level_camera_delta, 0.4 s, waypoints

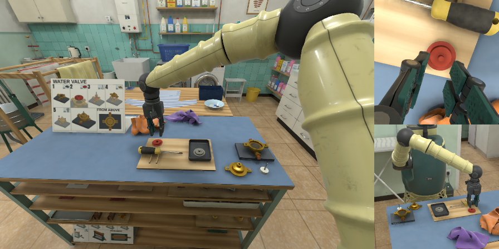R -147 395 552, 1 100 -1, -100 1 8, 32. Camera 474, 0 55 84, 100 0 0

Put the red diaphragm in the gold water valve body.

R496503502501500501500
